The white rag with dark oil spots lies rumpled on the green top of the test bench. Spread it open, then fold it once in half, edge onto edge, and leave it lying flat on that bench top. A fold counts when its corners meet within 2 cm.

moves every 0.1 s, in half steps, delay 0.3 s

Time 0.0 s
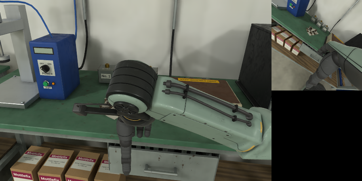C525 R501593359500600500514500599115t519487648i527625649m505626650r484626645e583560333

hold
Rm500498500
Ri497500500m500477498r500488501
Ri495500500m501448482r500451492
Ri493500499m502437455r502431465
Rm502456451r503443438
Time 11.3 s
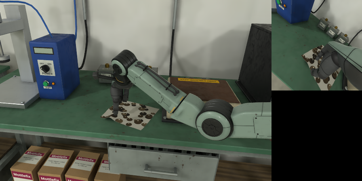C525 R482616450492599491496509600024t520526648i520586650m508552589r487548580e562586384

R497528500
R500522500
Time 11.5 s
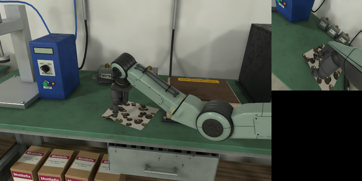C525 R482620450492599490496509599024t520526648i520586650m508552589r487548580e563586384

R500512500
R498508496
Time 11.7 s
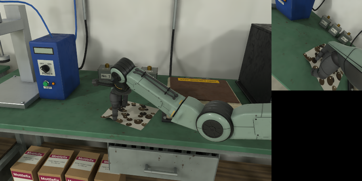C525 R481624451492599490496509599024t520526648i520586650m508552589r487548580e563587384

R488508479
R477508460
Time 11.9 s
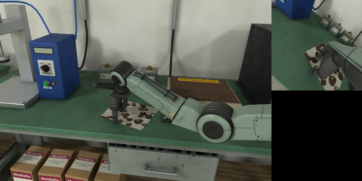C525 R481626451492599491496509600024t520526648i520586650m508552589r487548580e563588384

R470508445
R469508439i500500501
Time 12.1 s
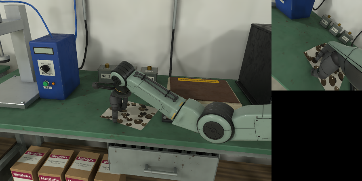C525 R481626451492599491496508600024t520526648i520586650m508552589r487548580e563588384

R468508438
R466510440
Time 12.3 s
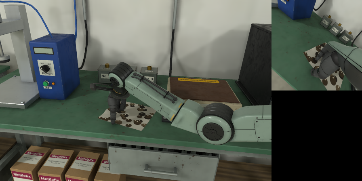C525 R479626447492599491496508600024t520526648i520586650m508552589r487548580e562588382

R466510440i500498500
R468510441
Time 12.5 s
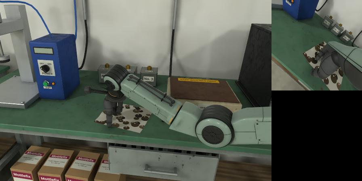C525 R475626441492599492496508600024t520526648i520586650m508552589r487548580e560588378

R472510446
R477510457
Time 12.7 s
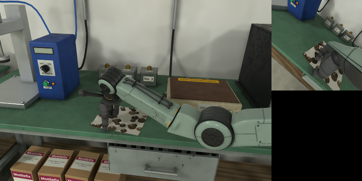C525 R472626435492599492496508600024t520526648i519587650m508552589r487548580e558587375

R488510475
R495510489
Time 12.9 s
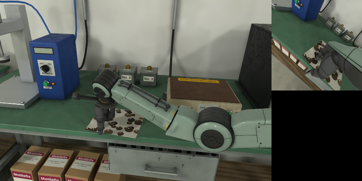C525 R468626429492599492496508600024t520526648i519586650m508552589r487548580e556586372

hold
hold
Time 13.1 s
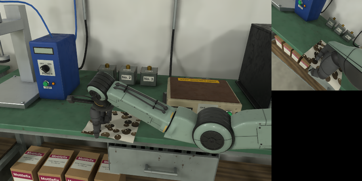C525 R466626424492599492496508600024t520526648i519586650m508552589r487548580e555584369

hold
hold
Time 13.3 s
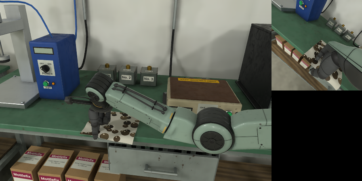C525 R465626423492599492496508600024t520526648i519586650m508552589r487548580e555584369

Ri500499499
R500504497t500497500i500502499
R500496497t500495501i500505500
R502484497501500498500t500496500i500506500
R507472493507502500500
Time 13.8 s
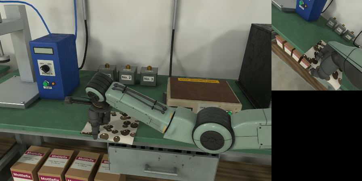C525 R465626423492599492496508600023t520526648i520585650m508552589r487548580e555584369

R512474486516504499500t500499500i500501500
R517488483525506496500
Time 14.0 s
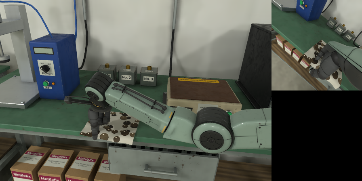C525 R465625423492599491496508600029t519523649i520589650m508552589r487548580e554584369

R520502482532508496500
R521508483535510495500
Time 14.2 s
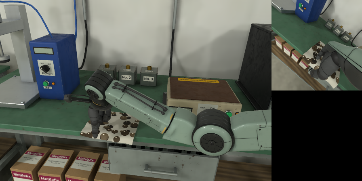C525 R466622422492600495497504600031t519522648i520591649m508552589r487548580e554585368

R524510483533510494500
R524508483533510494500
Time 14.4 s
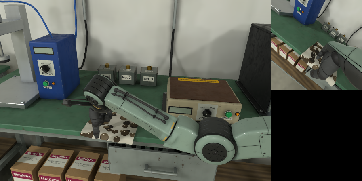C525 R468621420494600506500494600031t519521649i520591650m508552589r487548580e555589364

R524508483535508495500
R524510483535508495500
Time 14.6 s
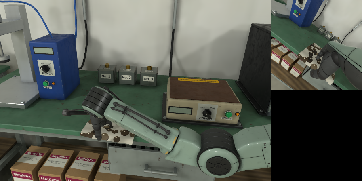C525 R471622419495598519503481598031t519521649i520591650m508552589r487548580e556595359

R523512484533510494500
R524510487533510494500
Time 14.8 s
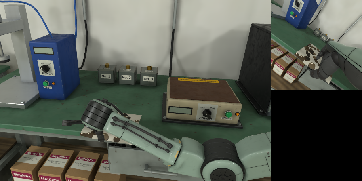C525 R473622418498595532506469595031t519521649i520591650m508552589r487548580e558600355

R525510486535508495500
R523512484535508495500
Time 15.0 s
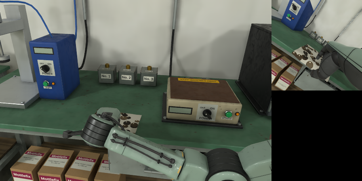C525 R476623417501590543509457590031t519521649i520591650m508552589r487548580e560605351

R522512486532508496500
R519512491532508496500
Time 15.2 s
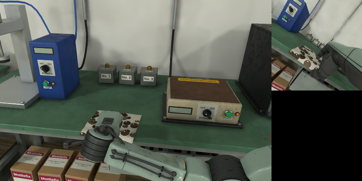C525 R479624416504584554511445583031t519521649i520591650m508552589r487548580e561607348

R515514496525508496500
R512514504514504498500
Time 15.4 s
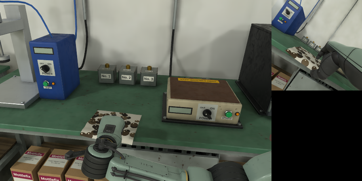C525 R482625415507576565512435575031t519521649i520591650m508552589r487548580e563611345

R510512510507502500500
R509514516
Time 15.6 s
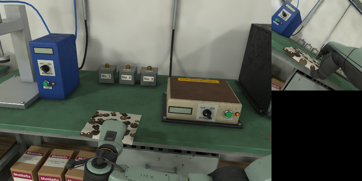C525 R484626414510568573513426567031t519521649i520591650m508552589r487548580e564612343

R505516518
R503518520
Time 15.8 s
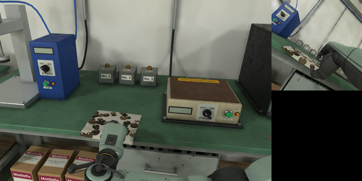C525 R485627415511565575513424563031t519521649i520591650m508552589r487548580e564612343

R501512516
hold
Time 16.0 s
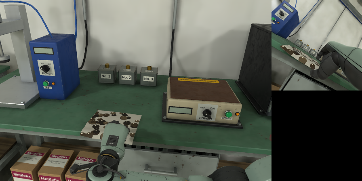C525 R486629417511564576514423563031t519521649i520591650m508552589r487548580e565613344

hold
hold
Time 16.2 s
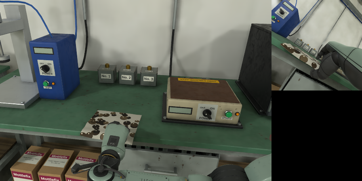C525 R486631419511564576514423563031t519521649i520591650m508552589r487548580e565613345

R503502510
R505502518
R504502515
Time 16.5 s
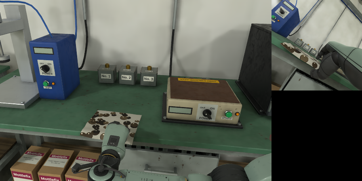C525 R486631419511564576514423563031t519521649i520591650m508552589r487548580e565613345

hold
hold
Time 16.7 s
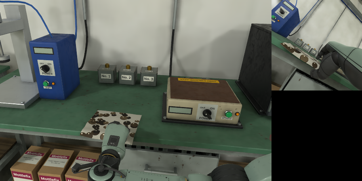C525 R486631420511564576514423563031t519521649i520591650m508552589r487548580e565613346

hold
R501498498t500504500i500497500
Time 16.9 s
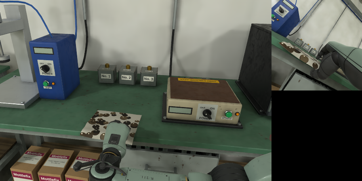C525 R487631422511564576514423563031t519521649i520591650m508552589r487548580e565613347

R500496497t500506500i500496500
R498496496i500496500
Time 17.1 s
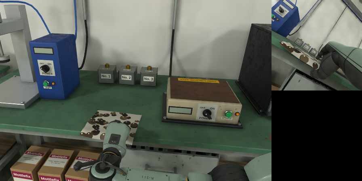C525 R487631422511564576514423563031t519521649i520591650m508552589r487548580e565613347

R499496494t500505500i500496500
R501496496t500504500i500496500
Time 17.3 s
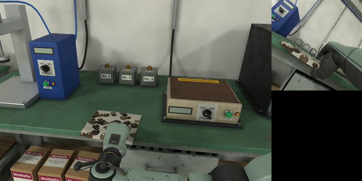C525 R487631422511564576514423563029t519524649i520590650m508552589r487548580e565613347

R501496496t500504500i500496500
R499496494t500504500i500496500
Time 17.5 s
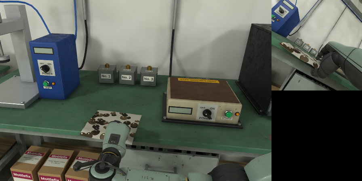C525 R486631421511564576514423563024t520527649i520587650m508552589r487548580e565613346

R499496494t500505500i500496500
R498496496t500505500i500496500
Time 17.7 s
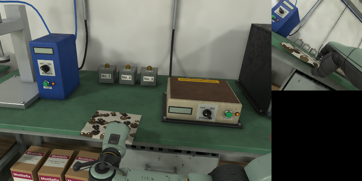C525 R486630421511564576514423563020t520530649i520585650m508552589r487548580e565613346

R498496496t500505500i500496500
Rt500504500i500496500
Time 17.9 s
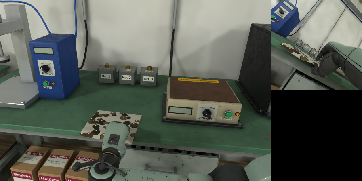C525 R486630420511564576514423563017t520532649i520583650m508552589r487548580e565613346

R501498498t499505500i500496500
Rt499505500i500496500
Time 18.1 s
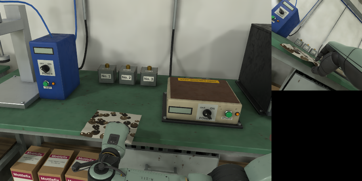C525 R486629420511564576514423563012t520535649i520580650m508552589r487548580e565613346

Rt500505500i501496500
Rt500505500i500496500
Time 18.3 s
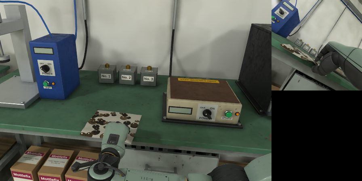C525 R486629419511564576514423563008t520538649i520578650m508552589r487548580e565613345

Rt500505499i500496500
R500500500t500505499i500496500
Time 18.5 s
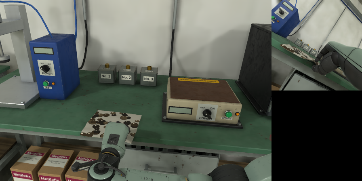C525 R486629419511564576514423563004t519541649i521576650m508552589r487548580e565613345

Rt500504500i500495500
Ri501495500
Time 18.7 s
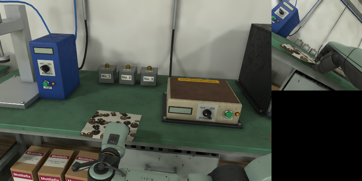C525 R486629419511564576514423563000t519544649i521573650m508552589r487548580e565613345

Rt500503500i501495500
Rt500504500i501495500
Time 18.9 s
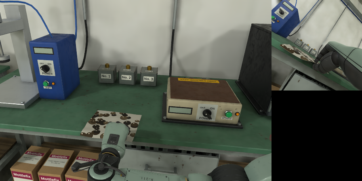C525 R486629419511564576514423563000t519547648i521571650m508552589r487548580e565613345

Rt500505500i501494500
Rt500506500i501493499
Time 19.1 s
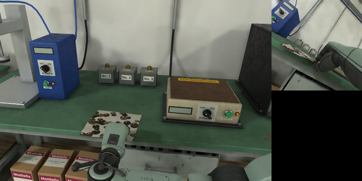C525 R486629419511564576514423563000t519548649i522568650m508552589r487548580e565613345

Rt500506498
Rt501512496i502488496m500500498r500500498
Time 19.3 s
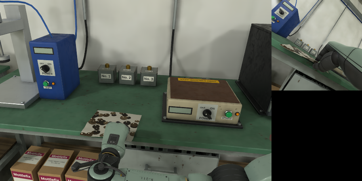C525 R486629419511564576514423563000t519548650i522567651m508552589r487548580e565613345

Rt501516495i502484495m500500496r500500496
Rt501516495
